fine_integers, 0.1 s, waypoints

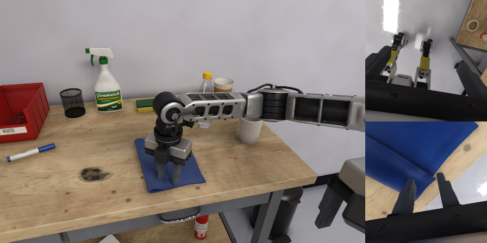R 501 -440 940, 0 0 -100, -78 62 -1, 36. L 335 -65 1111, 0 0 -100, 0 -100 0, 110. Camera 596 43 1407, -22 -83 -51, -97 25 2
50149,-44033,94030,-13661,28263,-74,3552,33538,-6533,111083,31414,2,1,11000

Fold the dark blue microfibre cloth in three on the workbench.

46465,-44679,95889,-18574,25050,-264,3852,33510,-6540,111093,31415,5,9,11000
